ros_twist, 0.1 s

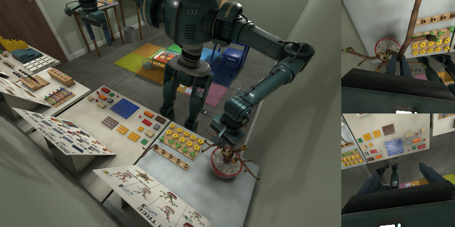R 408 -266 455, 0 0 -100, 0 -100 0, 110. L 471 417 235, 0 0 -100, -38 -92 0, 11. Base. Camera 839 421 779, -54 -36 -76, -56 83 1

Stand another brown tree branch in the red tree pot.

right_twist: {linear: {x: 0.000, y: 0.000, z: 0.000}, angular: {x: 0.00, y: 0.00, z: 0.00}}
right_gripper: {position: 0.110}
left_twist: {linear: {x: -0.047, y: 0.139, z: 0.019}, angular: {x: 0.03, y: 0.01, z: -0.11}}
left_gripper: {position: 0.006}
cmd_vel: {linear: {x: 0.000, y: 0.000}, angular: {z: 0.00}}
